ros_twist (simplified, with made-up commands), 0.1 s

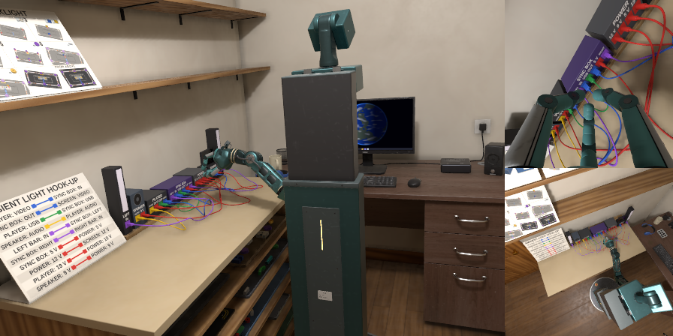R 179 591 981, 8 86 -51, 5 -52 -85, 15, tips 0 -16 152, 14 8 153, -14 8 152. Base. Camera -1361 -313 1426, 89 39 -25, 38 -92 -9

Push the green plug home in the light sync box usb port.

twist: {linear: {x: 0.014, y: -0.184, z: 0.077}, angular: {x: 0.29, y: -0.15, z: -0.07}}
gripper: {position: 0.016}
thumb: {thumb_x: 0.000, thumb_y: 0.000, thumb_z: 0.000}
index: {index_x: 0.000, index_y: 0.000, index_z: 0.000}
middle: {middle_x: 0.000, middle_y: 0.000, middle_z: 0.000}
cmd_vel: {linear: {x: 0.000, y: 0.000}, angular: {z: 0.00}}
